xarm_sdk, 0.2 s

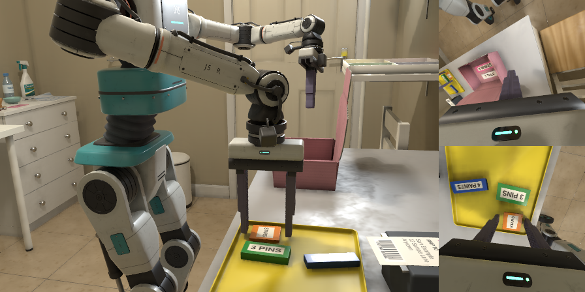R 432 -384 25, 0 0 -100, -100 0 0, 70. L 503 219 160, -1 -34 -94, 28 90 -33, 0. Base. Camera 508 -1043 361, -23 94 -26, 97 23 -4
right.set_servo_cartesian([431.6, -384.0, 24.9, 179.9, -0.2, -90.2])
right.set_gripper_position(466)
left.set_servo_cartesian([503.2, 219.3, 160.2, -160.5, 5.1, 164.5])
left.set_gripper_position(0)
base.move(0.0, 0.0, 0.0)

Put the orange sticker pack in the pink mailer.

right.set_servo_cartesian([431.6, -384.0, 16.9, 180.1, -0.2, -90.2])
left.set_servo_cartesian([503.5, 219.4, 160.1, -160.5, 5.1, 164.5])
left.set_gripper_position(1)
base.move(0.0, 0.1, 0.0)
